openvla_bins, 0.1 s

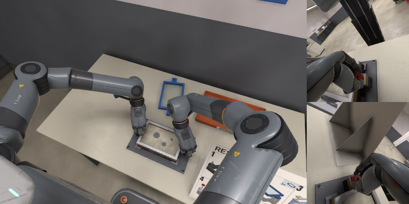R 148 201 772, 3 55 83, 33 78 -53, 17, tips 18 30 123, 25 62 124, 6 64 124, -13 40 63. L -74 125 831, 3 55 83, -16 -82 55, 18, tips 16 -29 123, 25 -63 125, 6 -64 124, -13 -41 63. Base. Camera 1699, -3 -55 -83

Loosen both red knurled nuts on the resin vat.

128 128 128 127 105 93 6 128 128 128 128 128 128 128 128 128 128 128 127 128 129 128 126 104 93 6 128 127 127 128 128 128 128 128 128 128 128 127 128 128 128
